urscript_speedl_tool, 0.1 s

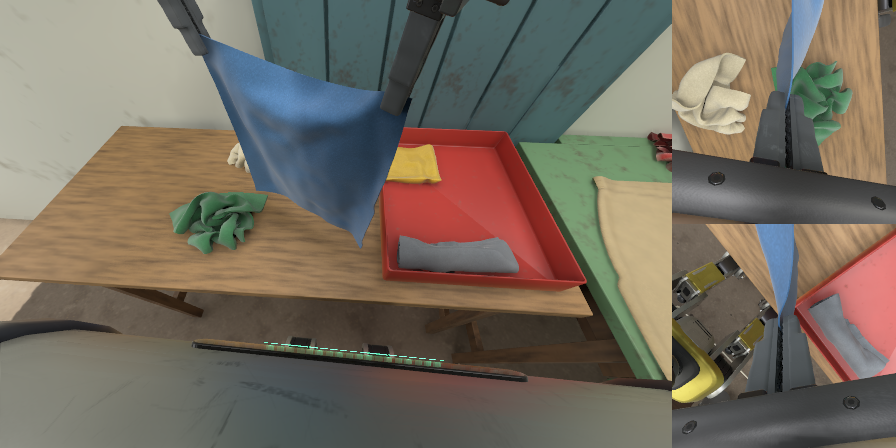R 58 116 216, -16 99 0, 48 8 88, 2. L -172 116 344, 18 98 -4, -49 5 -87, 2. Base. Head 5 58. Camera 1269, 0 85 53, 100 0 0

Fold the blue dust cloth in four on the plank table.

speedl(in_tool([0.005, -0.074, 0.000, -0.03, -0.16, 0.58]), a=5) # right
rq_move(247) # right
speedl(in_tool([-0.005, -0.076, -0.003, -0.09, -0.11, 0.56]), a=5) # left
rq_move(251) # left
set_base([0.000, 0.000, 0.00])
set_head([0.00, 0.00])
